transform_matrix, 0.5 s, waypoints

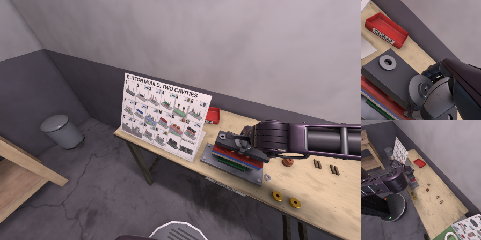R 459 -54 150, -1 2 -100, 100 3 -1, 52, tips 13 10 105, 18 74 107, 4 74 105, -10 74 102, -23 73 92. Base. Camera 125 32 559, 63 30 -72, 43 -90 0
matrix: -0.030 1.000 -0.009 0.459 0.999 0.030 0.021 -0.054 0.021 -0.008 -1.000 0.150; gripper: 0.052; thumb: 0.013 0.010 0.105; index: 0.018 0.074 0.107; middle: 0.004 0.074 0.105; ring: -0.010 0.074 0.102; little: -0.023 0.073 0.092
base: 0.000 0.000 0.000

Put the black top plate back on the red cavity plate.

matrix: -0.029 1.000 -0.008 0.459 0.999 0.029 0.021 -0.054 0.021 -0.007 -1.000 0.148; gripper: 0.037; thumb: 0.014 0.049 0.091; index: 0.017 0.060 0.106; middle: 0.004 0.054 0.101; ring: -0.010 0.067 0.101
